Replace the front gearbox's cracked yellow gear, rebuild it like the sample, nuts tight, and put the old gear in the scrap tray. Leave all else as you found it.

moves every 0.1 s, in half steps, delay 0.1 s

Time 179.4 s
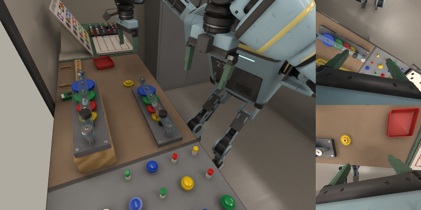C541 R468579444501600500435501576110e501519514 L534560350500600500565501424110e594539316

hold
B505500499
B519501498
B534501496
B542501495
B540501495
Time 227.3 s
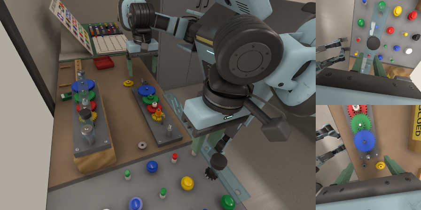C541 R490588394500600500408500462089e466548463 L529573296499600500407500462029e605530293

R516528463 L518498460
R506520485 L509500480
hold
hold
hold
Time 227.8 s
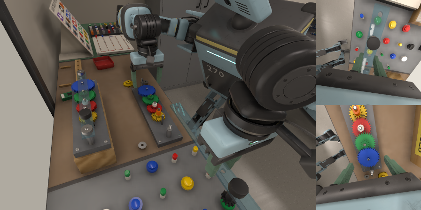C541 R493592387500600500408500462089e466549458 L532573288499600500407499462029e608531293

R500514500
R500528500
R499534502
R499534502e498510503
R500526500
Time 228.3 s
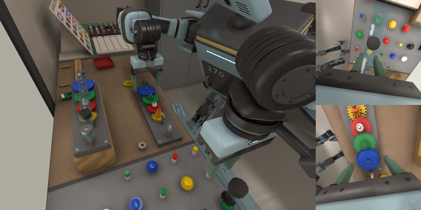C541 R493598387500600500408500462089e465552459 L532573288499600500407499462029e608531293

R501516498
hold
hold
R500500500500500500473
hold
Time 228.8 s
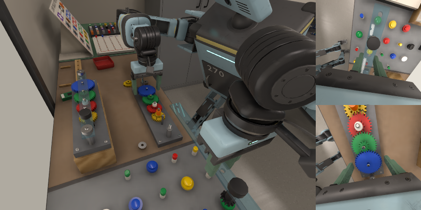C541 R493601387500600500408500462089e465553459 L532573289499600500407499462029e608531293

hold
hold
hold
hold
R500490500
R500478500
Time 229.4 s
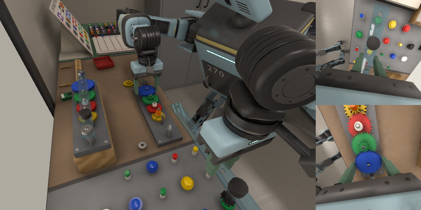C541 R493601387500600500408500462074e465553458 L532573289499600500407499462029e608531293

R500460500
R495450502
R466454504
R433466509
R415482512
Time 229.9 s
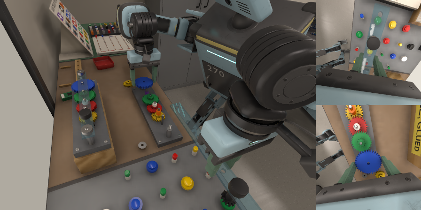C541 R486589388500600500408500462074e465549461 L532573288499600500407499462029e608531293

R410496514
R413516513e498510524
R419534510e497516521
R442558506e496524516
R465576506
